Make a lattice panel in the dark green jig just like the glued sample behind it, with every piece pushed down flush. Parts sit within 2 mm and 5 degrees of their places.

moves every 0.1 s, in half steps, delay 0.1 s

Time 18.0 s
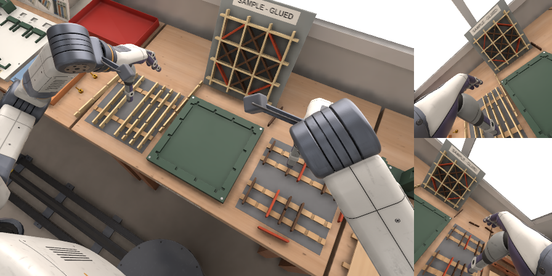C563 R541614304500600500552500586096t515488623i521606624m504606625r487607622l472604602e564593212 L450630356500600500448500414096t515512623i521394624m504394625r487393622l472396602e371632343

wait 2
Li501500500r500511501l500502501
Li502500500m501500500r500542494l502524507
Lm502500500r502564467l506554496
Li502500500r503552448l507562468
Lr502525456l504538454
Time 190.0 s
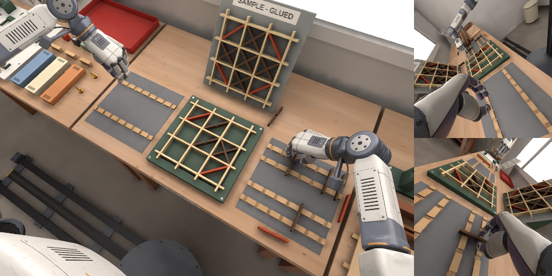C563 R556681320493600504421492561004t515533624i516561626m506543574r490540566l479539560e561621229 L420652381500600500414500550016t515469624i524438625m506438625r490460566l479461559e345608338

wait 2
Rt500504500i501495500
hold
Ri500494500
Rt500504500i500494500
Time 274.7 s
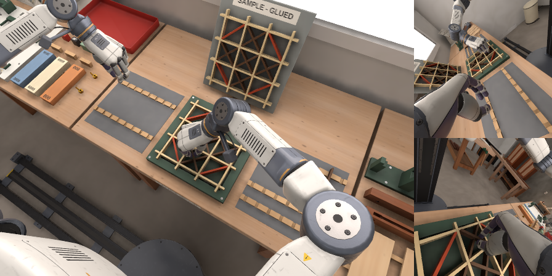C563 R478676323493600502401494486000t515537625i516553626m507544569r490540561l480538554e544609261 L420652381500600500414500550016t515469624i524438625m506438625r490460566l479461559e345609338

hold
R500502500498500500500
R500506502496500500500
R500508502494500500500
R498508502
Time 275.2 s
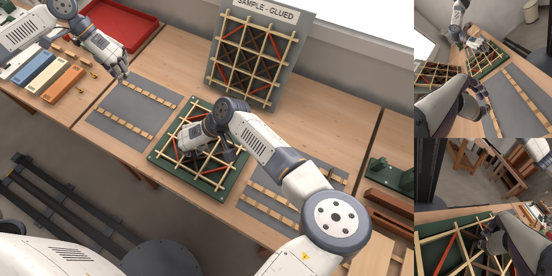C563 R478677323494600500401494486000t515537625i516553626m507544569r490540561l480538554e543610262 L420652381500600500414500550016t515469624i524438625m506438625r490460566l479461559e345609338

R500508500498500498500
R500510500
Re498494504
hold
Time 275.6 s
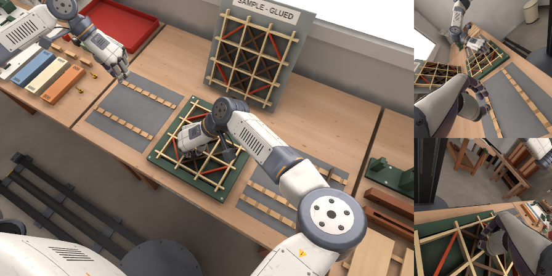C563 R478679323494600499401494486000t515537625i516553626m507544569r490540561l480538554e542610263 L420652381500600500414500550016t515469624i524438625m506438625r490460566l479461559e345609338

hold
hold
hold
Rt501507498i502491497l499500500
Rt500502499i500497499l499500500
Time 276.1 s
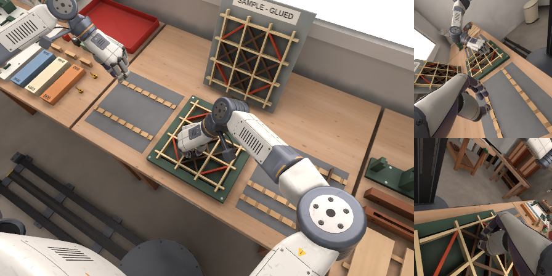C563 R478679323494600499401494486000t515537625i516553626m507544569r490540561l480538554e542609263 L420652381500600500414500550016t515469624i524438625m506438625r490460566l479461559e345609338

Rt500499500i500501500l501500500
Rt500497500i499503500l501500500
Rt500495500i499505500
Rt500494500i499508500m500500502r500500502l500501502
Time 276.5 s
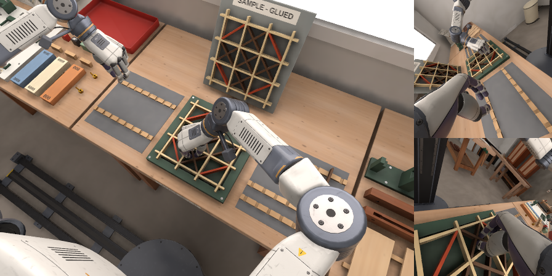C563 R478679323494600499401494486001t515534625i516556626m507544569r490540561l479537554e542609263 L420652381500600500414500550016t515469624i524438625m506438625r490460566l479461559e345609338

Rt500498500i499506500m500499503l500501503
Ri500503500m500499503r500500502l500500502
Rm500500502r500500502l500500502
R500498500m500500502r500500502
R500492500r500500502
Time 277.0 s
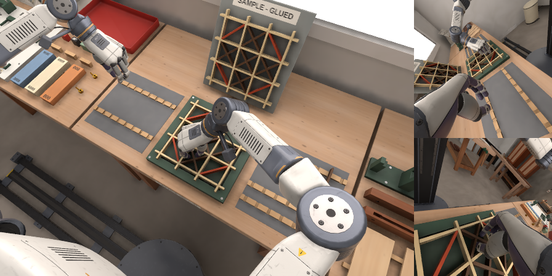C563 R478679323494600499401494486006t515532625i516561626m507543572r490540564l479538557e542609263 L420652381500600500413500550016t515469624i524438625m506438625r490460566l479461559e345609338

R502478500l500501501
R510464499
R533458494500504500500l500501501
R557460490500508502500l500500501
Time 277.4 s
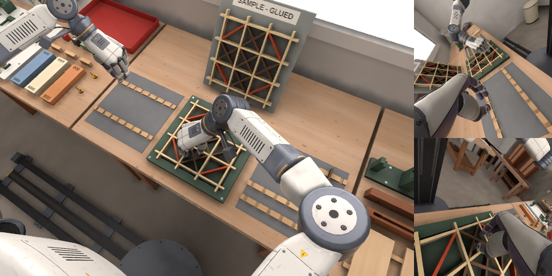C563 R480674323494600499401494486005t515532625i516561626m507543574r490540566l479539558e544607261 L420652381500600500414500550016t515469624i524438625m506438625r490460566l479461559e345609338

R585472488500516502500e542484451
R603486486498522500500e547486437
R612498482498526500500e547492431
R612500482500528500500e543498433
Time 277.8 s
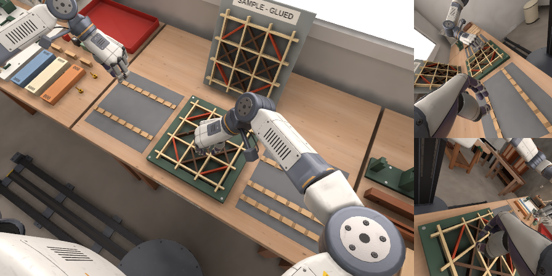C563 R497669320494600499400494498005t515532625i516561626m507543574r490540566l478539559e552604249 L420652381500600500414500550016t515469624i524438625m506438625r490460566l479461559e345609338

R612500482500528500500e539500433
R614500483500528500500e533502438
R614500483500526500500e529506440
R614500485500526500500e524506444
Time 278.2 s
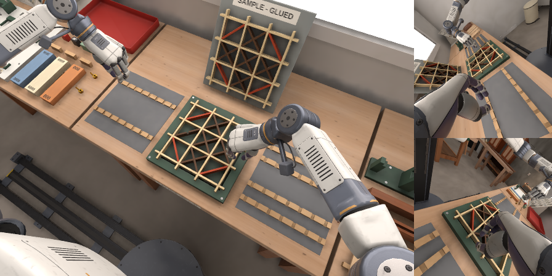C563 R519669316493600501402493517005t515532625i516561626m507543574r490540566l478539559e559605236 L420652381500600500413500550016t515469624i524438625m506438625r490460566l479461559e345609338

R614500485500528500500e520502451
R614502483498528500500e515504455
R612502482500528500500e513504459
R612498484500526500500e510506469
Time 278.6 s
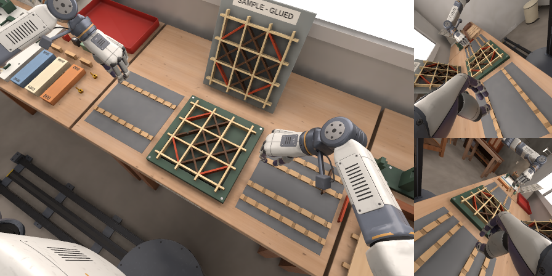C563 R541669312493600502407493535005t515532625i516561626m507543574r490540566l478539559e562606227 L420652381500600500413500550016t515469624i524438625m506438625r490460566l479461559e345608338

R612500482500526500500e508508475
R612500482500526500500e505504482
R606504484500526500500
R595504487500522500500
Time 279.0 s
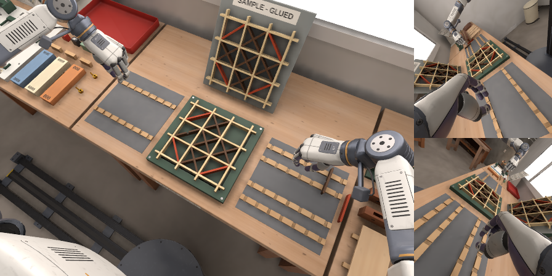C563 R563669309493600503415492551005t515532625i516561626m507543574r490540566l478539559e563607223 L420652381500600500413500550016t515469624i524438625m506438625r490460566l479461559e345608338

R579512488500516500500
R565518491500510498500
R542524495
R524524498500502500500
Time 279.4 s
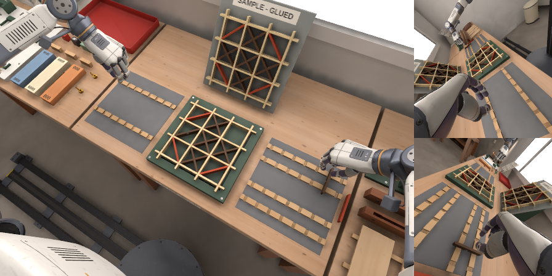C563 R578672306493600504420492560005t515532625i516561626m507543574r490540566l478539559e563610225 L420652381500600500414500550016t515469624i524438625m506438625r490460566l479461559e345608338

R508520499
R502514500
hold
hold
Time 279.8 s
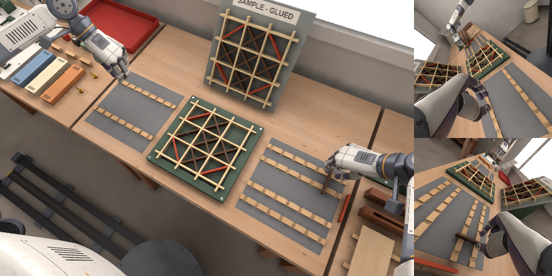C563 R580675306493600504421492560005t515532625i516561626m507543574r490540566l478539559e563612226 L420652381500600500414500550016t515469624i524438625m506438625r490460566l479461559e345608338

hold
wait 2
R500510498
R502520498
R502526498
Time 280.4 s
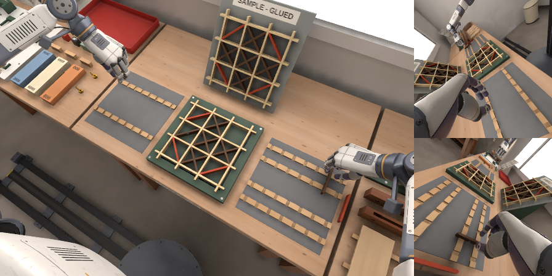C563 R580676306493600504421492560005t515532625i516561626m507543574r490540566l478539559e563613226 L420652381500600500414500550016t515469624i524438625m506438625r490460566l479461559e345608338

R500522500
R500516500
R500510500
R500504502
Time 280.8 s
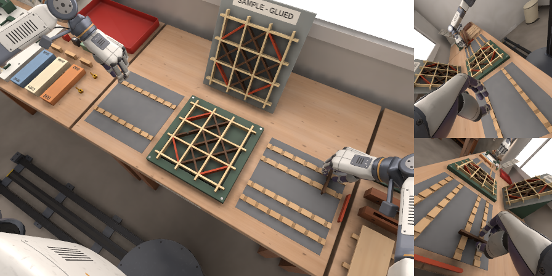C563 R580680306493600504421492560005t515532625i516561626m507543574r490540566l478539559e562615227 L420652381500600500414500550016t515469624i524438625m506438625r490460566l479461559e345608338

hold
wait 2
Rt500506500i500494500
hold
Rt500506500i500494500
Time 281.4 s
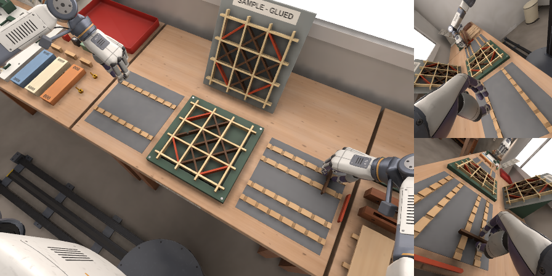C563 R580681306493600504421492560002t515534625i516559626m507543574r490540566l478539559e562615227 L420652381500600500414500550016t515469624i524438625m506438625r490460566l479461559e345608338

Rt500506500i501493500
Rt500502499i500496499
Rt501506498i501493498r500500499
Rt502510496i502490496m500500497r500500497l501501498
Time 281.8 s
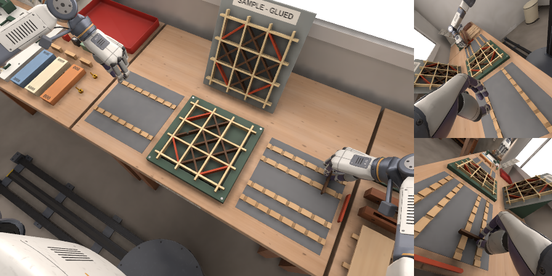C563 R580681306493600504421492560000t515537625i516555626m507543574r490540566l478539559e562615227 L420652381500600500414500550016t515469624i524438625m506438625r490460566l479461559e345608338

Rt501512496i502489496
Rt501512496i502488496m500500497r500500497l501501497
Rm500500497r500500498l501500498
Rm500500498r500500498l501499499
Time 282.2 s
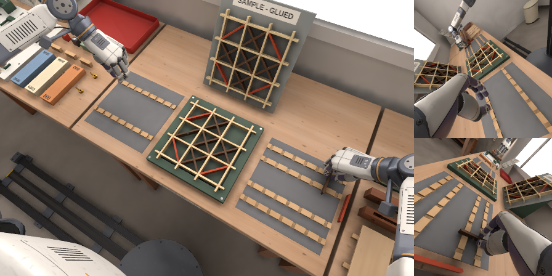C563 R580681306493600504421492560000t515538624i516554626m507543570r490540563l479540557e562615227 L420652381500600500414500550016t515469624i524438625m506438625r490460566l479461559e345608338

Rl501499499
Rl501499499
hold
Rl501499499
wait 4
R500496500
R500492500
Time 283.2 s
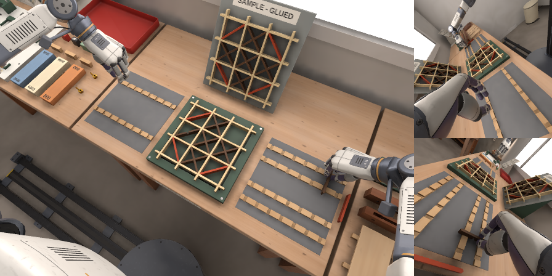C563 R580681306493600504421492560000t515538624i516554626m507543569r490540561l480538555e562615227 L420652381500600500414500550016t515469624i524438625m506438625r490460566l479461559e345608338

R500478500
R496462502
R477446506500498498500
R455444515498494498500
